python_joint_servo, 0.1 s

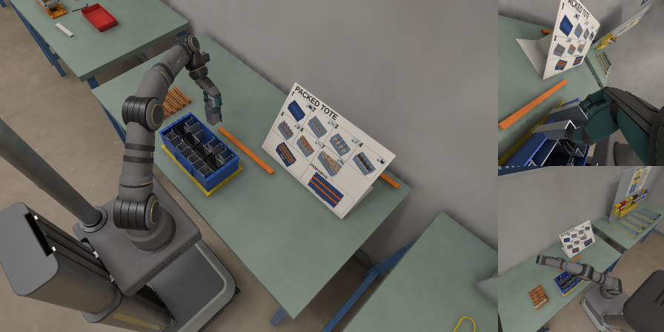R joints -42 45 -13 55 -21 105 111, 472 198 211, -17 -2 -98, 10 -100 0, 29, tips 13 17 105, 18 58 105, 3 59 105. Torso joints 586. Base. Camera 61 -450 1031, 36 39 -85, 74 -67 0
arm.servo_j([-0.740, 0.793, -0.221, 0.961, -0.361, 1.830, 1.945])
arm.gripper.move(0.029)
arm.move_thumb(0.013, 0.017, 0.105)
arm.move_index(0.018, 0.058, 0.105)
arm.move_middle(0.003, 0.059, 0.105)
torso.move(0.586)
base.move(0.000, 0.000, 0.000)

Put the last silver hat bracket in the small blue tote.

arm.servo_j([-0.780, 0.726, -0.221, 1.081, -0.321, 1.832, 2.062])
arm.gripper.move(0.014)
arm.move_thumb(0.015, 0.037, 0.100)
arm.move_index(0.018, 0.045, 0.101)
arm.move_middle(0.003, 0.052, 0.103)
